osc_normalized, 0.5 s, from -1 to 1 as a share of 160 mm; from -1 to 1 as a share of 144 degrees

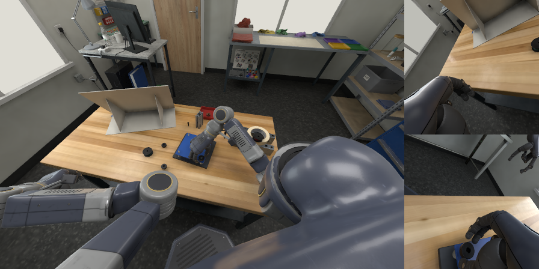R 399 -204 867, 1 -1 -100, -1 100 -1, 33, tips 15 23 125, 24 71 126, 7 71 126, -10 40 66, -22 39 60. L 462 259 942, 0 0 -100, -100 0 0, 73, tips 15 -3 125, 24 -91 126, 6 -91 126, -10 -40 66, -21 -39 60. Base. Head -30 50. Camera 100 -40 1438, 56 -32 -76, -50 -87 0

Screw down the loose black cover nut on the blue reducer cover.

[0.000, -0.005, 0.001, 0.002, 0.000, 0.127, 0.31, 0.000, 0.000, 0.000, 0.000, 0.000, 0.000, 0.000, 0.000, 0.000, 0.000, 0.000, 0.000, 0.000, 0.000, 0.000, 0.000, 0.000, 0.000, 0.000, 0.000, 0.000, -0.52, 0.000, 0.000, 0.000, 0.000, 0.000, 0.000, 0.000, 0.000, 0.000, 0.000, 0.000, 0.000, 0.000, 0.000, 0.000, 0.000, 0.000, 0.000, 0.000, 0.000]
